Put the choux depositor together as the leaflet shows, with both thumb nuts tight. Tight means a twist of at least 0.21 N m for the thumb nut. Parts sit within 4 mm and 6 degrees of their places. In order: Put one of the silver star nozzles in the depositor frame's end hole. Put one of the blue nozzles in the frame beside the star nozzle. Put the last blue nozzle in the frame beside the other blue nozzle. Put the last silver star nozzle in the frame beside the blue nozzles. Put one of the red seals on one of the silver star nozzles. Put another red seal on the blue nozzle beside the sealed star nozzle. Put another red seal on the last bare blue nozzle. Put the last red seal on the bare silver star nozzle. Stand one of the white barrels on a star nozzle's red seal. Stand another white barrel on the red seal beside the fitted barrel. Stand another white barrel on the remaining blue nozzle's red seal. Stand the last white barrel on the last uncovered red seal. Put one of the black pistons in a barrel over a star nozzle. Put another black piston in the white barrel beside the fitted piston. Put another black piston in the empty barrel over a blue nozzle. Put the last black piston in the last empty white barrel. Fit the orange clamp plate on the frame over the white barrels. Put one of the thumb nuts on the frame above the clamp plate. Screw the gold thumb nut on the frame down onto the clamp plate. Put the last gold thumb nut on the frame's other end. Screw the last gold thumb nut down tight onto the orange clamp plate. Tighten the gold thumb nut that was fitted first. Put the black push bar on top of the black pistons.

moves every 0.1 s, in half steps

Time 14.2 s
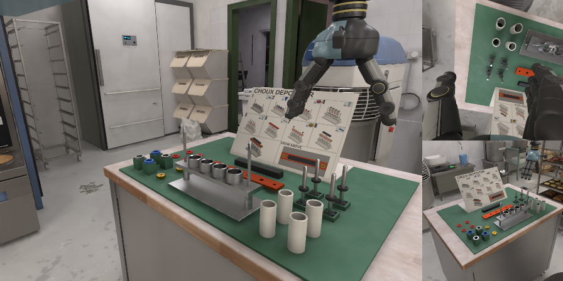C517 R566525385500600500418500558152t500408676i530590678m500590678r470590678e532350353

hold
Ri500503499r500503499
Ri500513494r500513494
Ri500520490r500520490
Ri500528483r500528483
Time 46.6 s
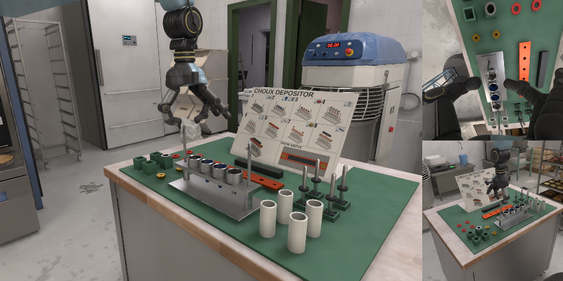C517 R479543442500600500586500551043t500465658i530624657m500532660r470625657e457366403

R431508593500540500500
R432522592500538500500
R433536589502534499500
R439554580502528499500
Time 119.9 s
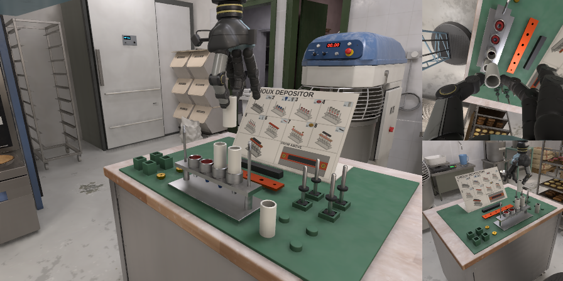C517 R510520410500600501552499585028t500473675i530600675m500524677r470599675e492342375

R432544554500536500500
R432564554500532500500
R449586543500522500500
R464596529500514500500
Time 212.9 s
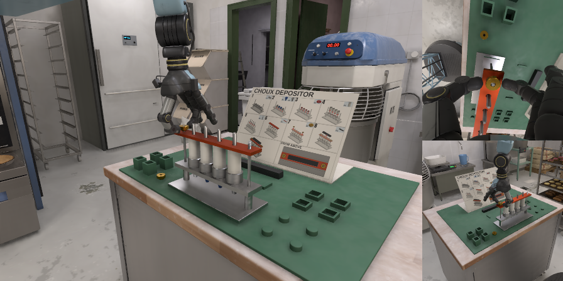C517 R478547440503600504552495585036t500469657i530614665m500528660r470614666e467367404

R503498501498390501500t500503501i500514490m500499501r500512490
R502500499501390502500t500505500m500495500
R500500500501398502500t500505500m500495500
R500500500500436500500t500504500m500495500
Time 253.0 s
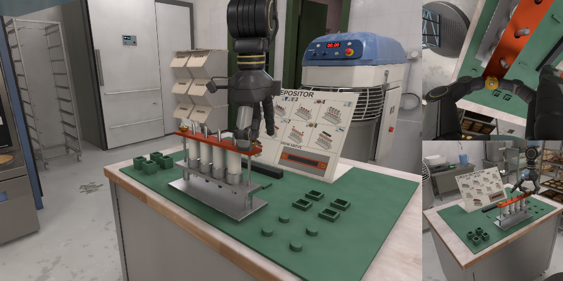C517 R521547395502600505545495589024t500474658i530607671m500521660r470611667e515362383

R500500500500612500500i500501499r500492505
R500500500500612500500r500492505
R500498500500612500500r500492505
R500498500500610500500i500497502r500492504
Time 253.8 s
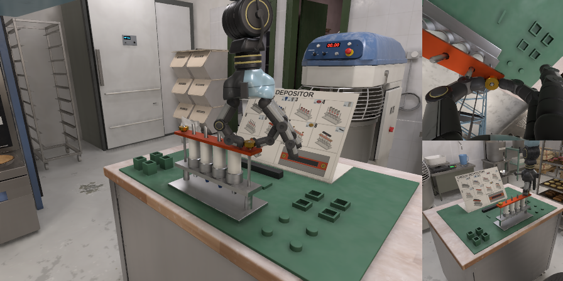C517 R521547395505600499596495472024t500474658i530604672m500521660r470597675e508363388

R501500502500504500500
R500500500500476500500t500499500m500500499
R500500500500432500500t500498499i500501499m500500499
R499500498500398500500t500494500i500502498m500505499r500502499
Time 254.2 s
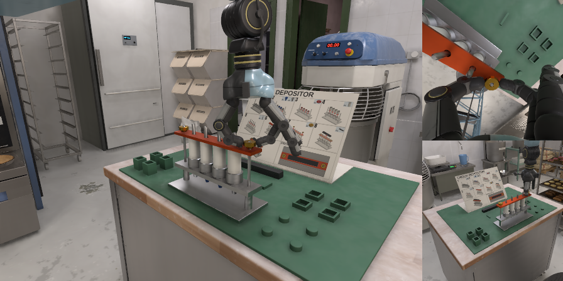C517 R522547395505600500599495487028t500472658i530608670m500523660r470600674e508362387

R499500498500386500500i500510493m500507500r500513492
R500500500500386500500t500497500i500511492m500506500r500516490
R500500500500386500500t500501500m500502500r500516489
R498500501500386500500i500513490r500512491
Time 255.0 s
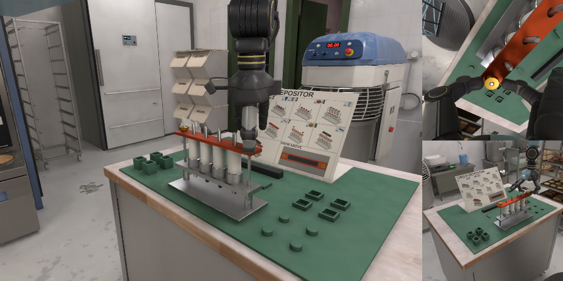C517 R521547395501600505518494598033t500471658i530622660m500528660r470624657e516362382

Rt500499500i500503497m500499500r500499501
Rt500500499i500501499m500498498r500495504
R501500502500506500500t500502497i500497502m500494496r500493506
R500500500500530500500t500505497i500494505m500492496r500492506
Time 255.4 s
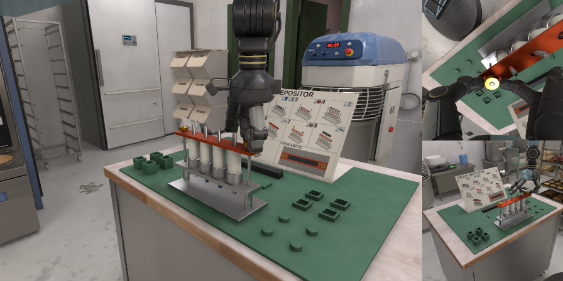C517 R521547395499600506489494599028t500473658i530619662m500523659r470622659e517362382

R500500500500568500500t500508497i500493505m500490496r500492506
R500498500500598500500i500495503r500492506
R500498500500610500500i500496503m500491497r500492505
R500500500500612500500i500493504r500492505
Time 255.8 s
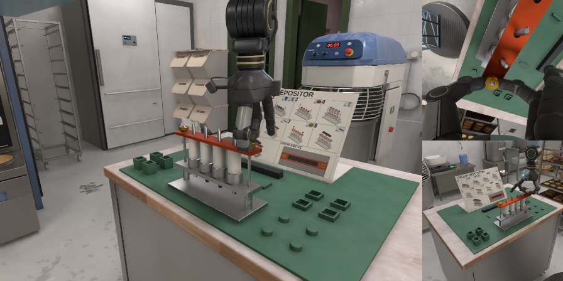C517 R521547395502600505538494592024t500474657i530610668m500522658r470613666e514362384

R501500502500610500500r500492505
R501500502500610500500i500497502r500492505
R501500502500610500500i500496502r500492505
R501500502500610500500i500496502m500491496r500492504
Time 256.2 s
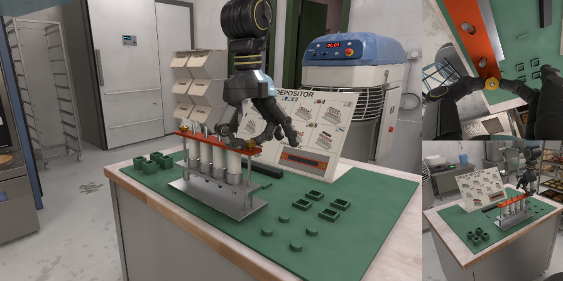C517 R521547395505600502596495529024t500474657i530605672m500522659r470602673e511363386

R501500502500610500500i500497501
R501500502500588500500t500504499i500501499m500495498r500499500
R501500502500548500500t500500499i500504498m500499500r500504498
R501500502500516500500t500499500i500503499m500501500
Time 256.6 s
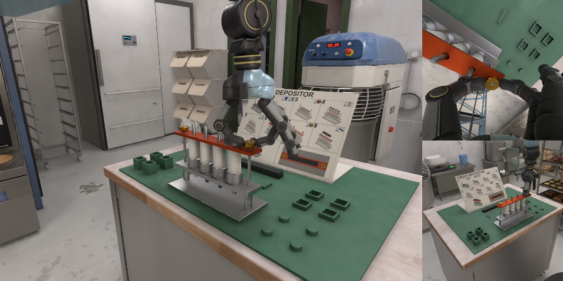C517 R521547395505600499595495470025t500474657i530603673m500522659r470598675e508363388

R501500502500504500500t500499500
R501500502500478500500t500499500m500501500
R500500500500434500500t500499500
R499500498500398500500t500496500m500504500
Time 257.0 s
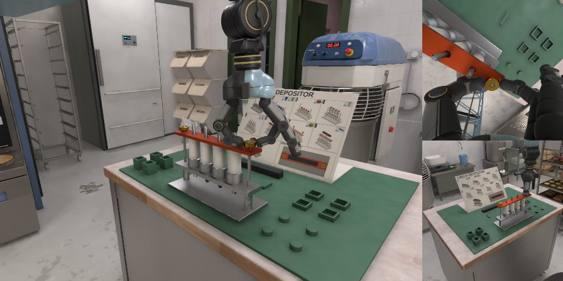C517 R521547395505600499597495478028t500472657i530605672m500524659r470601673e509363387

R499500498500386500500t500496500m500503500
R500500500500384500500t500497500
R498498501500386500500t500499500i500507495m500501500r500509495
R500498500500386500500i500511492m500501500r500515490
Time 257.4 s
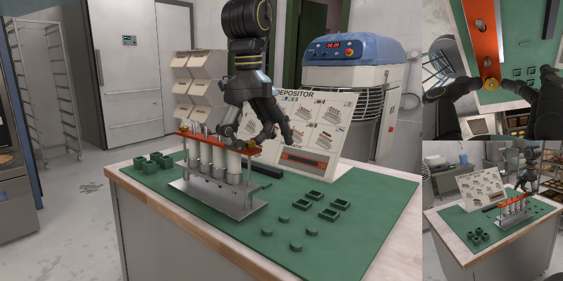C517 R521547395504600504577495563034t500469657i530606671m500527659r470603673e513362385

R499500498500388500500i500515489m500502501r500516489
R499500498500388500500t500505501i500515488m500497501r500517488
R500500500500388500500t500506501m500496501
R500500500500412500500m500495500
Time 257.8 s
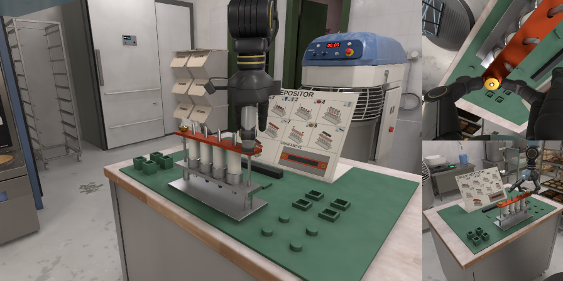C517 R521547395500600505508495600030t500472658i530623658m500525660r470622659e516362382

R502500499500456500500t500499500m500495500
R501500502500492500500m500495500
R501500502500506500500t500501498i500499501m500496498r500499501
R500500500500530500500t500505497i500494505m500493496r500493506
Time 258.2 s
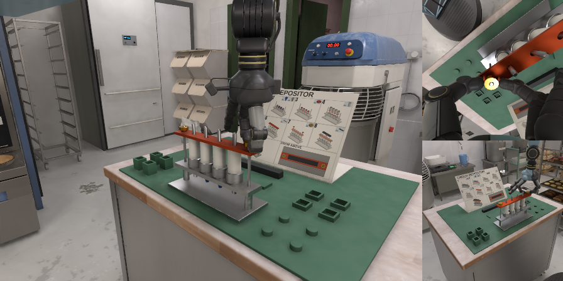C517 R521547396500600505489495599027t500471658i530625657m500522661r470624657e517362382

R501500497500568500500t500508496i500493506m500490494
R500500500500600500500t500507497i500492506m500491495r500492506
R500500500500610500500t500508498i500492506m500489496r500492506
R500498500500610500500i500492506r500492506
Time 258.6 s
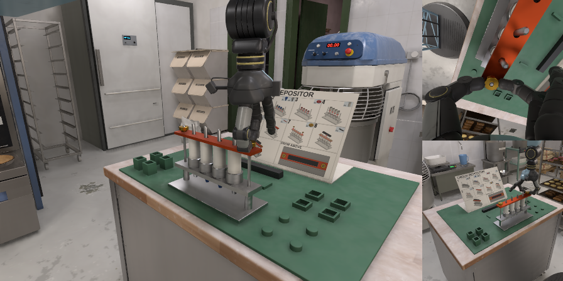C517 R521547395502600505538495592024t500473657i530617663m500521659r470616664e514363384

R500498500500610500500i500492505r500492505
R500500500500610500500i500492505m500489495r500492505
R498500501500610500500i500492505r500492505
R499500503500610500500i500492505r500492505
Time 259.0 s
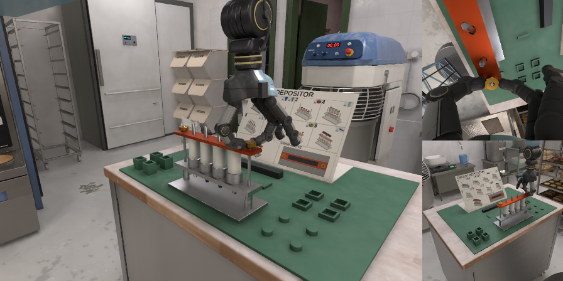C517 R521547395505600502595495529024t500474658i530606670m500521660r470606671e511363386

R501500502500610500500i500492505r500492505
R501500502500588500500t500503499i500498501m500494498r500498501
R499500503500548500500t500500499i500505497m500499500r500505497
R499500503500516500500t500499500m500501500
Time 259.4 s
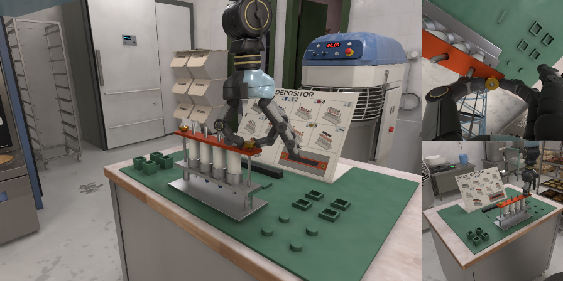C517 R521547395505600499596495471024t500474658i530600674m500522660r470600674e508363388

R500500500499504498500t500499500
R500500500499478498500t500499500
R498500501500432500500t500498500m500501500
R500500500500398500500t500494500i500501499m500505499r500501499
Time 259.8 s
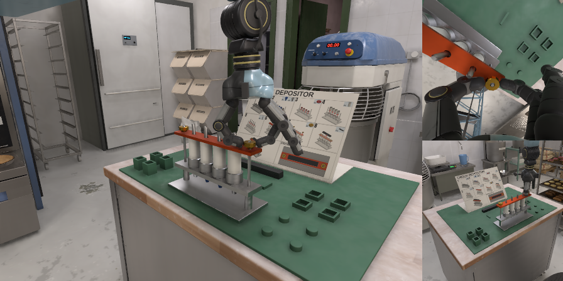C517 R521547395505600499597494478028t500473658i530606671m500524660r470605671e508363388

R500500500500386500500t500495500i500510494m500506499r500510493
R497500499500386500500t500497501i500513491m500505500r500514490
R497500499500386500500t500500501i500514490m500502500r500514490
R502500499500386500500t500501500i500509493r500510493
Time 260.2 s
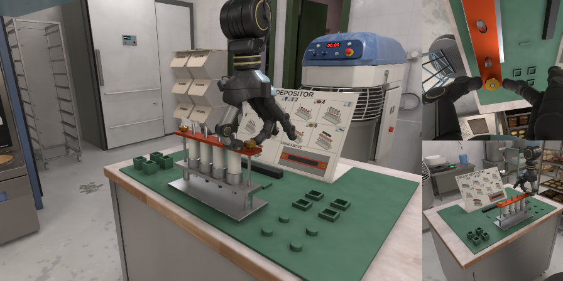C517 R521547395504600503577494563038t500468658i530618663m500529660r470618663e512363385

R502500499500386500500i500506495r500506495
R500500500498388501500t500506500i500503497m500497500r500504497
R499500498498388501500m500493500
R500500500500412500500m500490500
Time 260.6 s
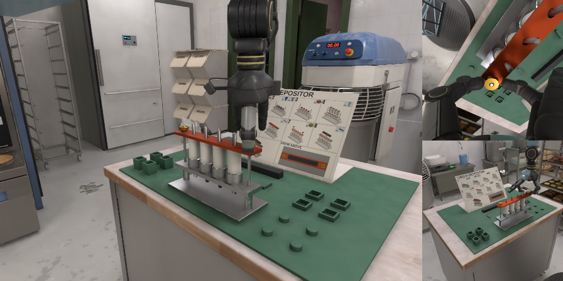C517 R521547395501600505508495600031t500472658i530622660m500526660r470625657e516363383

R502500499501454502500t500498500m500495500
Rm500499500
R500500500t500501498i500503498m500497498r500499501
Rt500505497i500499501m500492496r500495504
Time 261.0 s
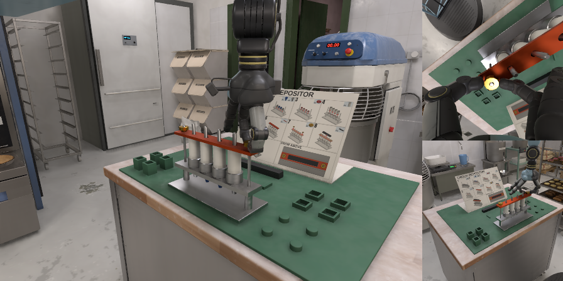C517 R521547395499600505487495599028t500471658i530622660m500522660r470625657e518363381

R500500500500508500500t500507497i500494505m500489495r500492507
R499500498500546500500i500492506r500493506
R499498498499586498500t500507498i500491507m500489496r500492506
R499498498499608498500t500507498i500492505r500492506
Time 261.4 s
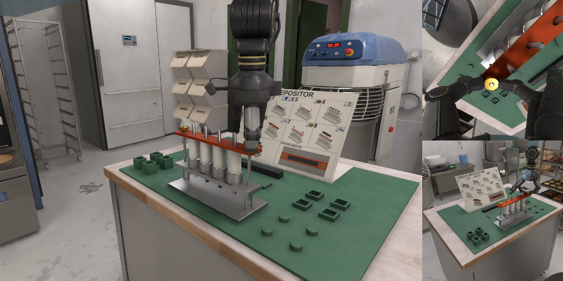C517 R521547395501600505516495599024t500473657i530614666m500521659r470616664e516363383

R500498500502612499500i500492505r500492505
R500500500502614499500i500492505m500489495r500492505
R500500500500614500500i500492505r500492505
R498500501500612500500i500492504r500492505
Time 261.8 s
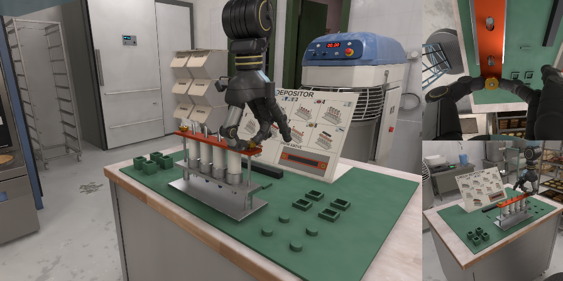C517 R521547395504600503582495557024t500474657i530605672m500521660r470606671e512363385

R498500501500612500500
R500500500500612500500i500496502
R498500501500606500500t500505498i500498501m500491496
R498500501499570498500t500502499i500501500m500497499r500501499
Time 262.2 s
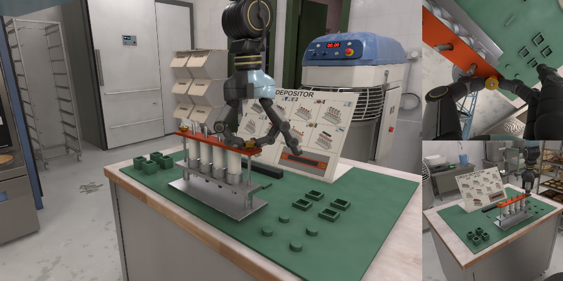C517 R521547395505600499598495483024t500474657i530599675m500521660r470601674e509363388

R499498503499532498500t500499500m500500501r500502499
R499498503500508500500m500501500
R499500503500496500500t500499500
R500502500500456500500t500498500m500500499
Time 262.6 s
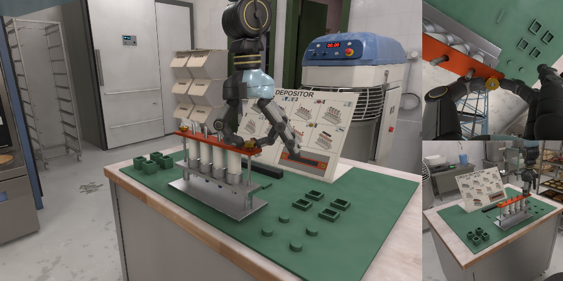C517 R521547395505600498595495468027t500473658i530600674m500523661r470603673e507363389

R500500500500414500500t500496500m500502499
R500500500500390500500t500494500i500508495m500506499r500507496
R500500500500386500500t500496500i500514491m500506499r500512492
R499500498500386500500t500499500i500516490m500504500r500515489
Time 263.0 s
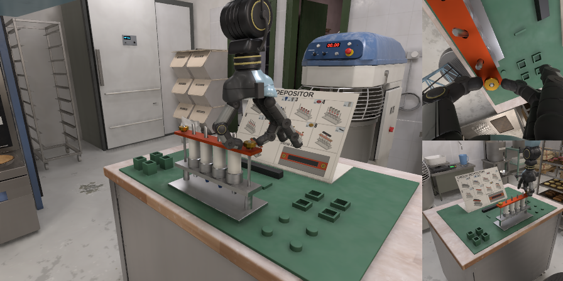C517 R521547395505600502593495537036t500468657i530607670m500528659r470610669e510363386

R499500498500386500500i500515489m500501501r500510492
R499500498500386500500i500511491r500509493
R500500500500386500500t500504501i500507494m500499501r500511491
R500500500500388500500t500506501m500495500
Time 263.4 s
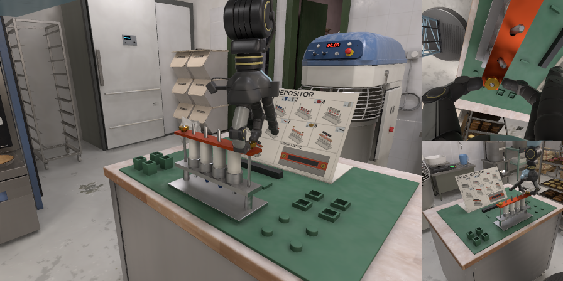C517 R521547395503600505546495589037t500469657i530619662m500529660r470617663e514363384

R500500500500396500500t500509501m500495500
R499500498498434501500t500504500m500494500
Rt500497500m500495500
R502500503500502500500t500498499m500499499
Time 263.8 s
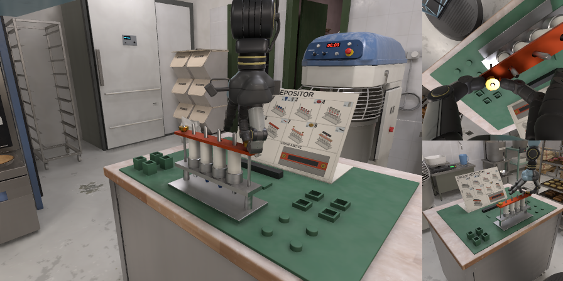C517 R521547395500600505488495599027t500474659i530625657m500524661r470624658e517363382

R501500502500514500500t500501498i500499501m500496498r500499500
R500500500500550500500t500506497i500495504m500493496r500496504
R500498500501586502500t500508496i500491508m500490495r500492507
R500498500500608500500t500507497r500492506
